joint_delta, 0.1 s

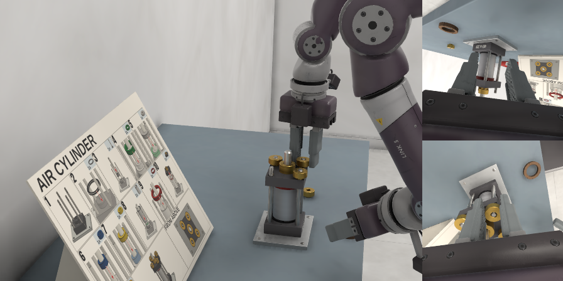R joints -20 42 32 79 -1 27 -65, 459 -47 140, 0 -1 -100, -100 8 0, 25. L joints 4 52 64 95 -32 -80 -20, 350 90 80, 66 -48 -58, 59 81 0, 42. Torso joints 889. Base. Camera 173 1162 633, 34 -87 -35, -93 -37 1

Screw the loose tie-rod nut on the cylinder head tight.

R496494504506502497817475 L499500500500501500500500 B500500500
